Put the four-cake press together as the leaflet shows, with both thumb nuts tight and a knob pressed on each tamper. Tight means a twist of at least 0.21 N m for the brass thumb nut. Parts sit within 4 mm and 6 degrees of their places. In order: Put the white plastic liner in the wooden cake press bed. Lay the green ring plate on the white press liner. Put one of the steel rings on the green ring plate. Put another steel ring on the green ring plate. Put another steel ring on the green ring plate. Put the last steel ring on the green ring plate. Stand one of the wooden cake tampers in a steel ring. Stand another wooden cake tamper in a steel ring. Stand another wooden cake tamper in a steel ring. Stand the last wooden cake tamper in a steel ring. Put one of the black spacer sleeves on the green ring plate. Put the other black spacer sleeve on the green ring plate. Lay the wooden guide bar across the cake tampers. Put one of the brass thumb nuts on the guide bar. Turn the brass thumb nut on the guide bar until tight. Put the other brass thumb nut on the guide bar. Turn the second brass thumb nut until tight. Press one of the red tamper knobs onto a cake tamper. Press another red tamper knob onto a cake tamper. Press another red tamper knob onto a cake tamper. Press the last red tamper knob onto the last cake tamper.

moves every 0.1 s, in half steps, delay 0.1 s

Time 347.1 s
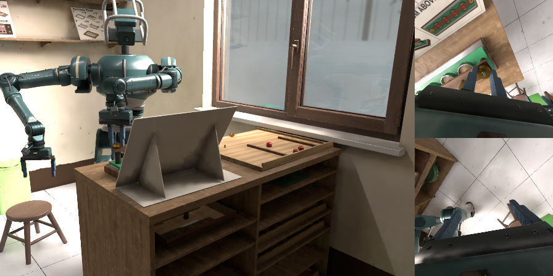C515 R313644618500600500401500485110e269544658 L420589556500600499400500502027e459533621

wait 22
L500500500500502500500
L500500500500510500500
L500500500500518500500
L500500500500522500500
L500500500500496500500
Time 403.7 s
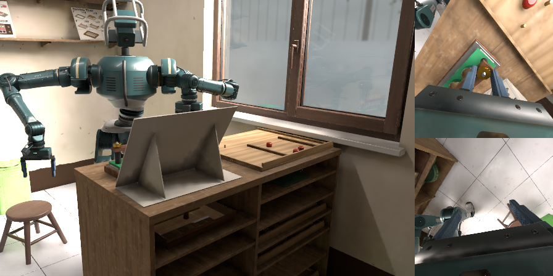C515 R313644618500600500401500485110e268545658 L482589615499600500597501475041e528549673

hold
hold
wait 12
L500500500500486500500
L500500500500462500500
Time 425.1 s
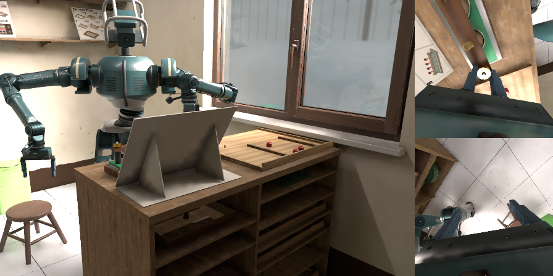C515 R313644618500600500401500485110e268545658 L482589615500600500490500599027e526553673

hold
hold
hold
hold
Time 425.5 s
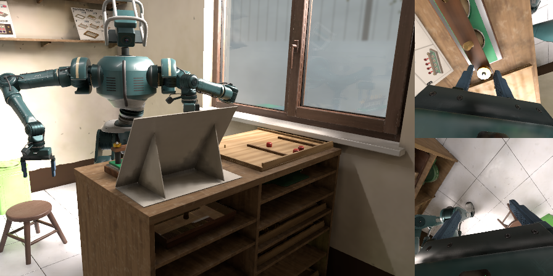C515 R313644618500600500401500485110e268545658 L482589615500600500490500599045e526553673

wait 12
L500500500500486500500
L500500500500462500500
L500500500500444500500
L500500500500438500500
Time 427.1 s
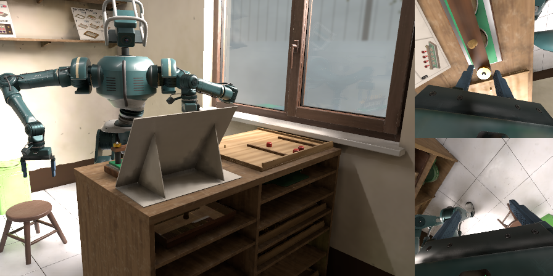C515 R313644618500600500401500485110e268545658 L482589615500600500472500596045e526553673

L500500500500438500500
L500500500500438500500
L500500500500438500500
L500500500500438500500
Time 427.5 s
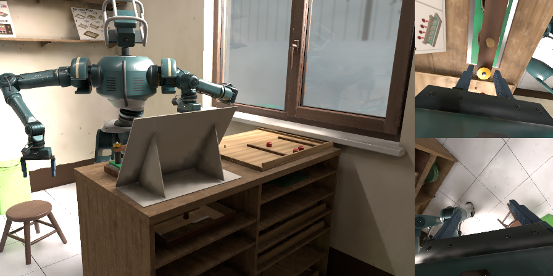C515 R313644618500600500401500485110e268545658 L483589615500600500427500569045e526554672

L500500500500438500500
L500500500500452500500
L500500500500476500500
hold
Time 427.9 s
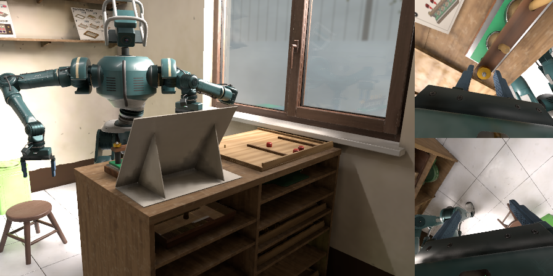C515 R313644618500600500401500485110e268545658 L483589615500600500409500540045e526555672

L497500500
hold
L500500500
hold
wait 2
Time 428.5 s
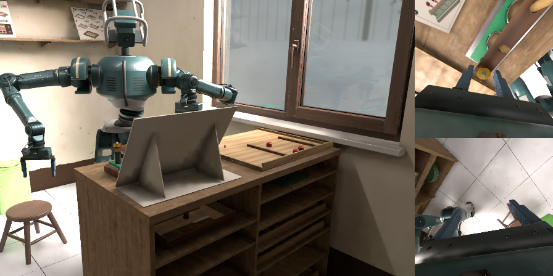C515 R313644618500600500401500485110e268545658 L482589615500600500409500541045e526555672

L500500500500500500492
hold
hold
L500500500500500500492
hold
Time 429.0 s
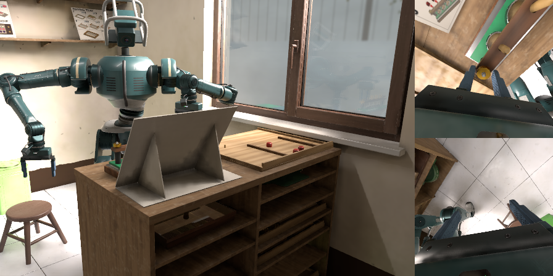C515 R313644618500600500401500485110e268545658 L482589615500600500409500541033e526555672

L500500500500500500492
hold
hold
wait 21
L500500500500506500500
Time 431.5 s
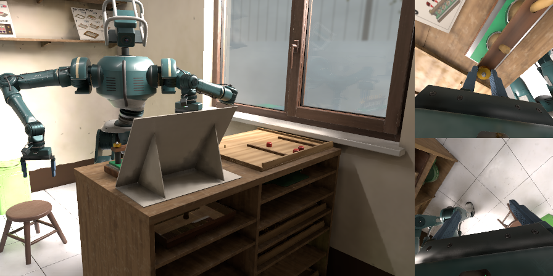C515 R313644618500600500401500485110e268545658 L482589615500600500409500540029e526555672

L500500500500514500500
L500500500500520500500
L500500500500522500500
L500500500500522500500
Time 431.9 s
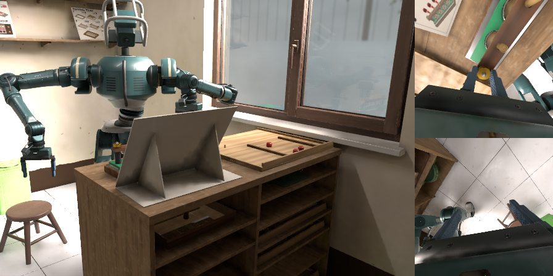C515 R313644618500600500401500485110e268545658 L482589615500600500414500552028e526555672

L500500500500522500500
L500500500500522500500
L500500500500522500500
L500500500500522500492
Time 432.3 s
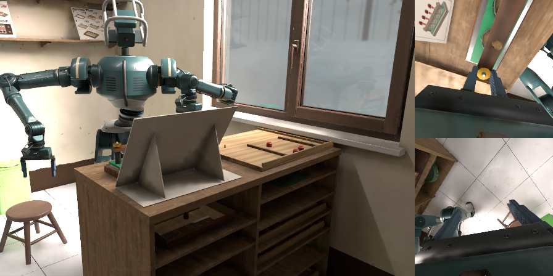C515 R313644618500600500401500485110e268545658 L482589615500600500424500565027e526554672

L500500500500522500500
L500500500500524500500
L500500500500524500500
L500500500500520500500
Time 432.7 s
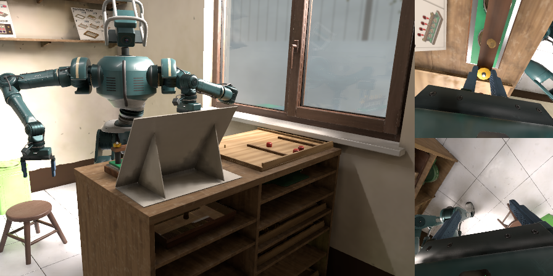C515 R313644618500600500401500485110e268545658 L482589615500600500435500576027e526554672

L500500500500514500500
L500500500500510500500
L500500500500508500500
L500500500500510500500
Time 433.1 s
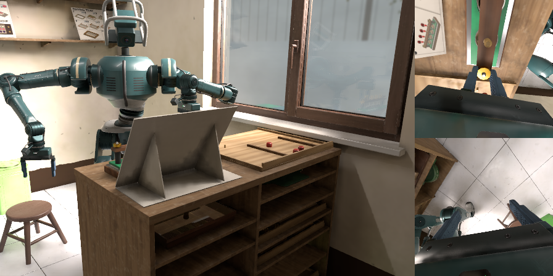C515 R313644618500600500401500485110e268545658 L482589615500600500441500581027e526554672

L500500500500510500500
L500500500500508500500
L500500500500508500500
L500500500500510500500
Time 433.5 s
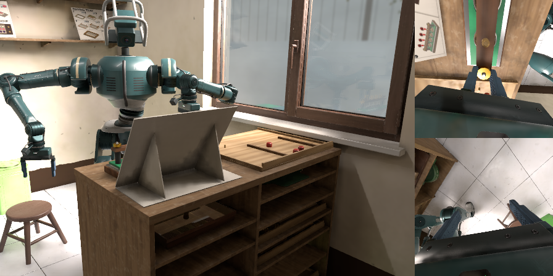C515 R313644618500600500401500485110e268545658 L482589615500600500445500584027e526554672

L500500500500498500500
hold
hold
hold
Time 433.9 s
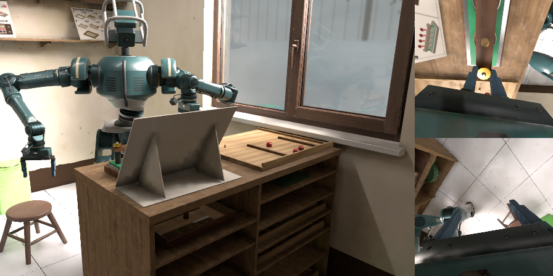C515 R313644618500600500401500485110e268545658 L482589615500600500445500584027e526554672

hold
L500500500500500500518
hold
hold
hold
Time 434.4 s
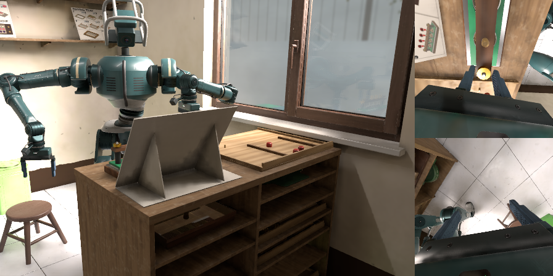C515 R313644618500600500401500485110e268545658 L482589615500600500445500584043e526554672

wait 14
L500500500500498500500
hold
L500500500500498500500
hold
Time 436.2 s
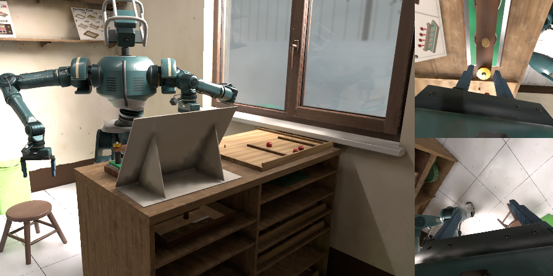C515 R313644618500600500401500485110e268545658 L482589615500600500445500583045e526554672

hold
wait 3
L501500501
hold
L500500500
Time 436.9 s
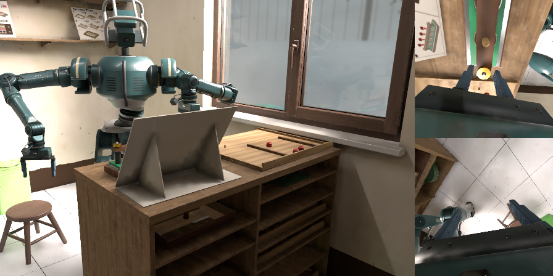C515 R313644618500600500401500485110e268545658 L482589615500600500444500583045e526554673

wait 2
L500500500500500500460
L500500500500500500460
L500500500500500500460
hold
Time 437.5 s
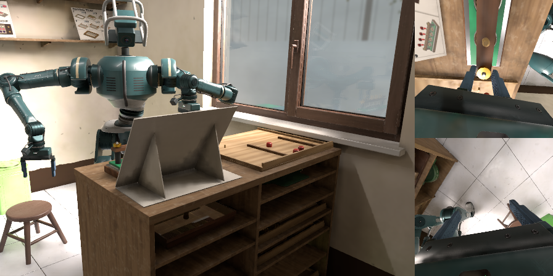C515 R313644618500600500401500485110e268545658 L482589615500600500444500583028e526554673

hold
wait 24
L500500500500504500500
L500500500500512500500
L500500500500520500500
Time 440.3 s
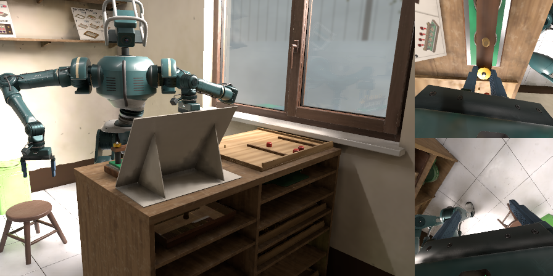C515 R313644618500600500401500485110e268545658 L482589615500600500445500584027e526554673

L500500500500520500500
L500500500500516500500
L500500500500512500500
L500500500500510500500
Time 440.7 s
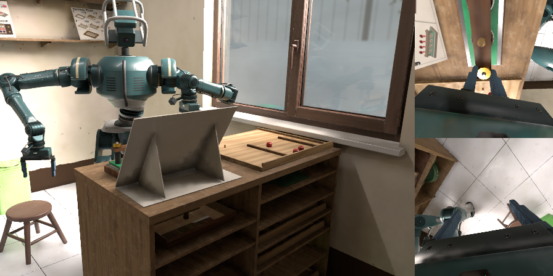C515 R313644618500600500401500485110e268545658 L482589615500600500455500589027e526554673

L500500500500508500500
L500500500500508500500
L500500500500510500500
L500500500500510500500
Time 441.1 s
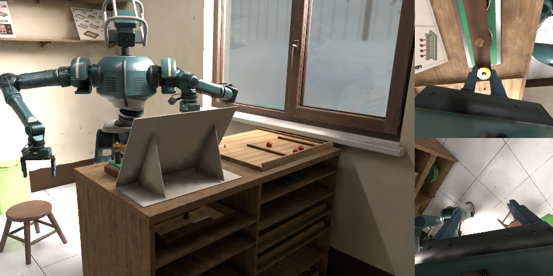C515 R313644618500600500401500485110e268545658 L482589615500600500461500592027e526554673

L500500500500510500500
L500500500500508500500
L500500500500508500500
L500500500500510500500
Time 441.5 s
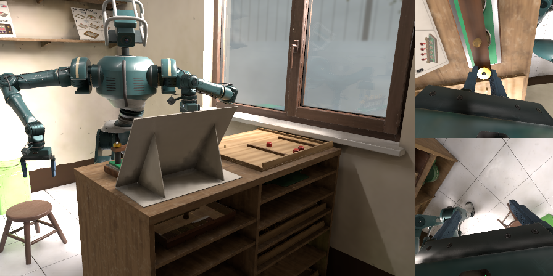C515 R313644618500600500401500485110e268545658 L482589615500600500465500594027e526554673

L500500500500510500500
L500500500500510500500
L500500500500508500500
L500500500500508500500
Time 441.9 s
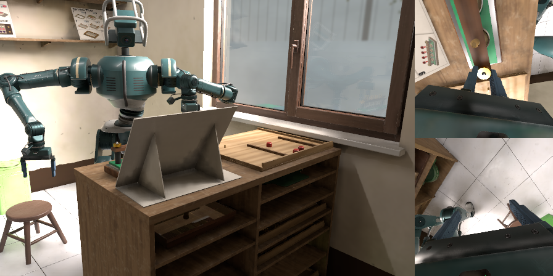C515 R313644618500600500401500485110e268545658 L482589615500600500471500596027e526554673

L500500500500510500500
L500500500500510500500
L500500500500496500500
hold
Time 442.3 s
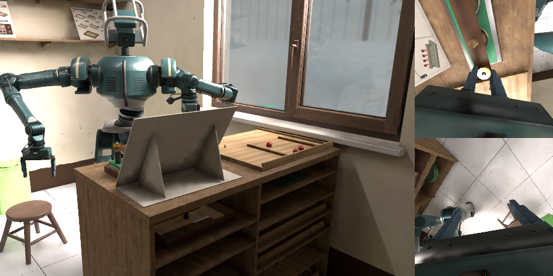C515 R313644618500600500401500485110e268545658 L482589615500600500475500597027e526554673

hold
hold
hold
L500500500500500500518
hold
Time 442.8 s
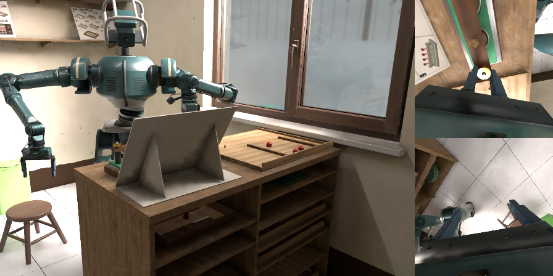C515 R313644618500600500401500485110e268545658 L482589615500600500473500596028e526554673

hold
hold
hold
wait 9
L500486500e503488497
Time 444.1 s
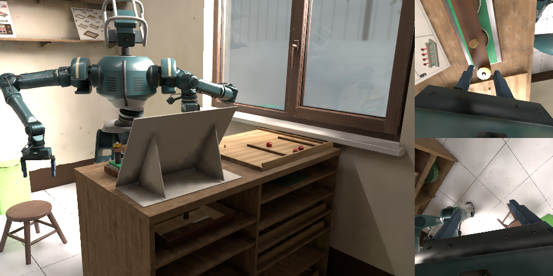C515 R313644618500600500401500485110e268545658 L482589615500600500473500596045e526554673

L499470501e503474494
L500456503500498500500e506466494
L505452509500496500500e507464502
L522466529500488500500
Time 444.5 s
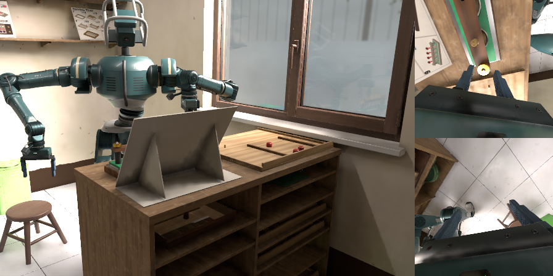C515 R313644618500600500401500485110e268545659 L482582615500600499472501596045e527547672

L540486550500478500500
L555508566501470501500
L561518572501466501500
L558522575500466500500
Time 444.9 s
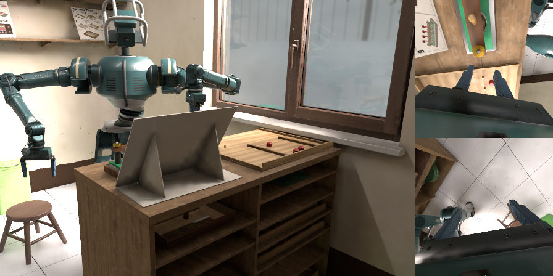C515 R313644618500600500401500485110e268545658 L492580627500600500456500590045e532541691

L555522575500466500500
L554528570500468500500
L552538563500472500500
L546550550500478500500
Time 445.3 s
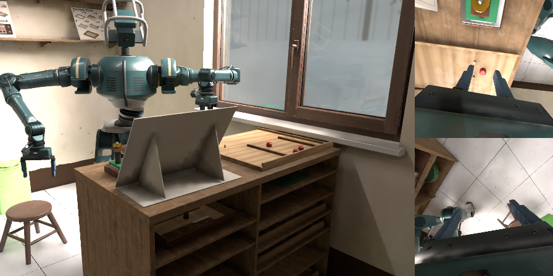C515 R313644618500600500401500485110e268545658 L502585641500600499437501578045e532532710

L537556536501482499500
L529556525501486499500
L521552516500490500500
L511546509
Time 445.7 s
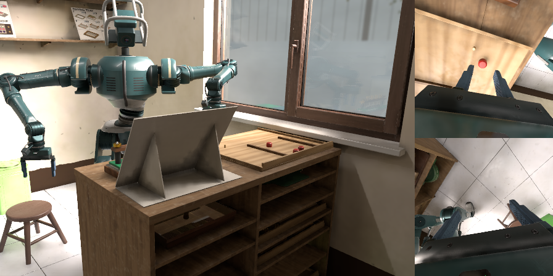C515 R313644618500600500401500485110e268545658 L511598650500600500426500567045e529524721

L504540502
L500532500
L499522501
L500512500500500500500
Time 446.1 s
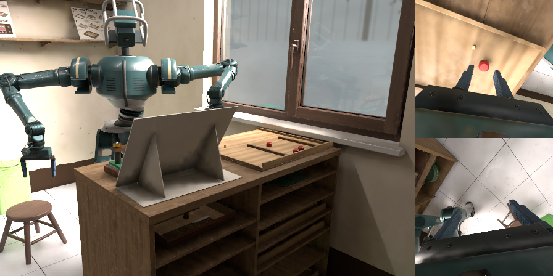C515 R313644618500600500401500485110e268545658 L512606651500600500425500566045e529525719

L500504500
hold
hold
L500508500500500500503
L500518500500500500495
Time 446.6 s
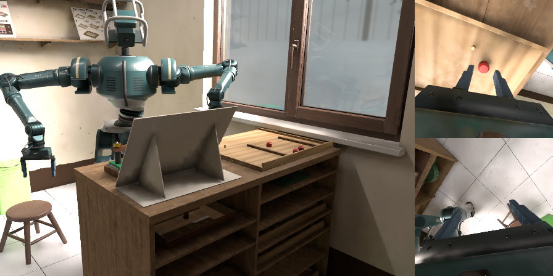C515 R313644618500600500401500485110e268545658 L512607651500600500425500566045e530525718

L500528500
L500530500500500500494
L500526500
L500516500
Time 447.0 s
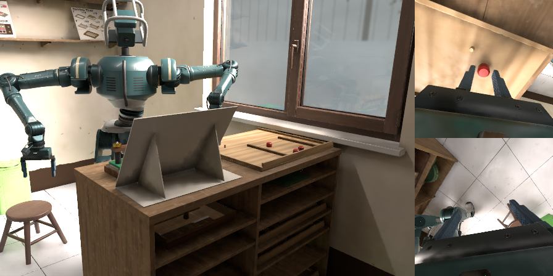C515 R313644618500600500401500485110e268545658 L512613651500600500425500566038e530527716

L500508500
hold
hold
hold
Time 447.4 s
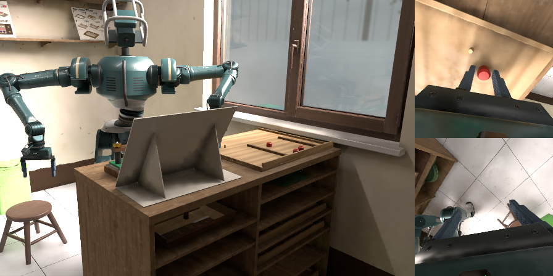C515 R313644618500600500401500485110e268545658 L512615651500600500425500566038e530527716

L499500499500500500493
hold
L501500499
hold
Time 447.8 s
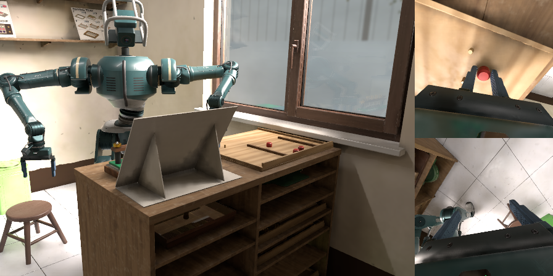C515 R313644618500600500401500485110e268545658 L512615650500600500425500566031e531528716

L500500500500500500469
hold
hold
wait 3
L500484500
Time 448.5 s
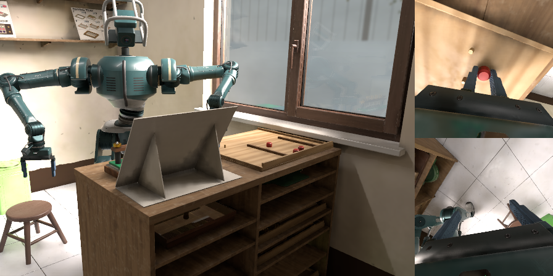C515 R313644618500600500401500485110e268545658 L512615650500600500425500566027e531528716

L501466501
L501450499
L497440494
L481430480500502500500
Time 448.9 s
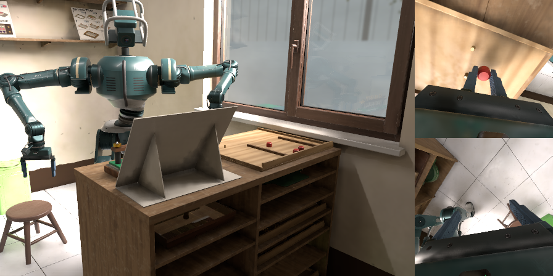C515 R313644618500600500401500485110e268545658 L512607650500600500425500566027e529525719

L464424465
L456420457500502500500
L453420451
L454422447500504500500
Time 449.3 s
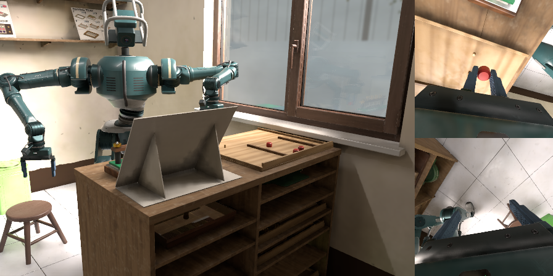C515 R313644618500600500401500485110e268545658 L506592644500600499426501567027e531529714

L454428444
L446446438501502501500e499550387
L438468432
L432486429
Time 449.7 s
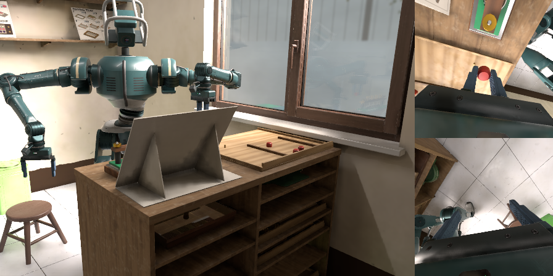C515 R313644618500600500401500485110e268545658 L493576630500600500428500569027e532542688

L428496431500502500500e470516388
L426500429e467490399
L425500428e464474407
L422502428e458468410
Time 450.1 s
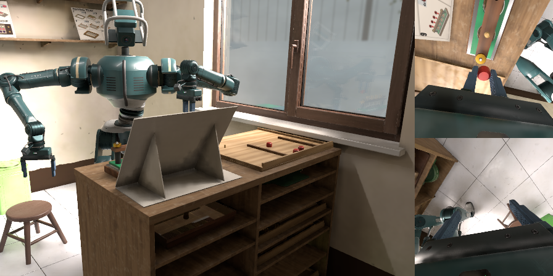C515 R313644618500600500401500485110e268544658 L478575615500600501428500570027e525542665

L422504428
L424502429500502500500e444474418
Re501494499 L424500426
L425500425497502500500e432482426
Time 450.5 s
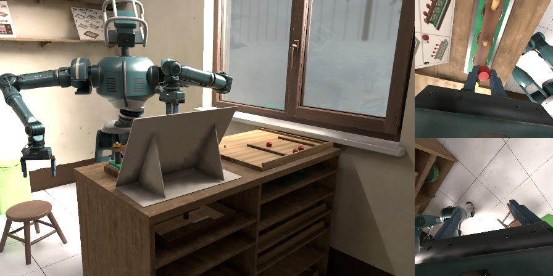C515 R313644618500600500401500485110e269544658 L462575599500600501429500570027e513536646

L424502423
L424496421
L425498425499502501500
L434498431
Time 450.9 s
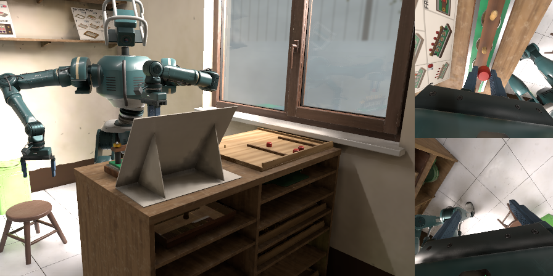C515 R313644618500600500401500485110e268545659 L448575584501600501429500570027e500535635

L442498437
L449498447
L457502455
L472512471
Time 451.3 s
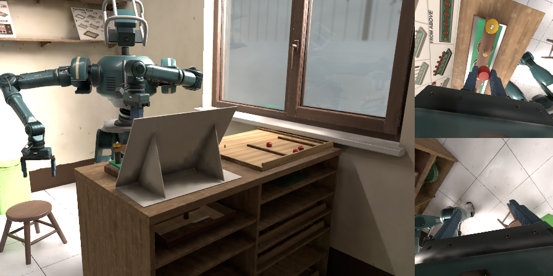C515 R313644618500600500401500485110e268545659 L434574571500600501429500571027e483533626

L486522483
L496524493
L500522497
L500512500500502500500
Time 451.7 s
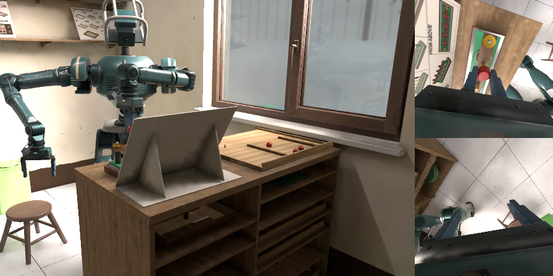C515 R313644618500600500401500485110e268545659 L430579566500600500430500571027e477534624

L500504500
hold
hold
L501502499
L503504500
